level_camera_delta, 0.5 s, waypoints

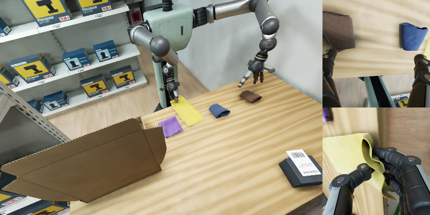R 19 781 748, 19 83 -52, -29 56 78, 0, tips 0 -6 143, 23 4 145, 0 12 147, -23 5 145. L 472 639 712, -21 95 -21, -85 -29 -44, 126, tips 0 75 145, 23 -102 129, 0 -74 147, -23 -102 129. Base. Camera 805, -9 74 66, 99 12 0

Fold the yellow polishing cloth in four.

R501464504515500506500t500507497i500499500m500493498r500499500 L500500500t500499500i500500500m500500500r500500500 B500500500
